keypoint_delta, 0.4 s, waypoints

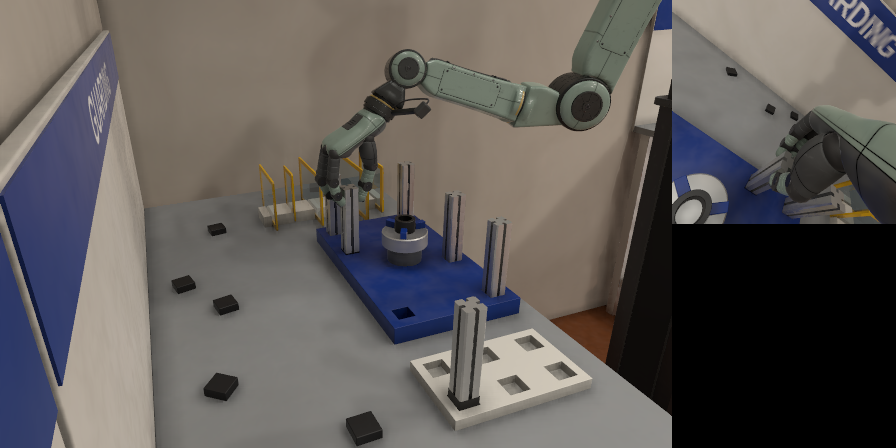R 13 375 981, -2 100 0, -94 -2 -34, 24, tips 20 34 148, 27 77 150, 5 78 150, -16 71 145. Base. Camera 532, -1 41 91, 100 4 0

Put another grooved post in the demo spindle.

R500508500486501495515501505t502521494i499486496m500493497r500500500 B500500500
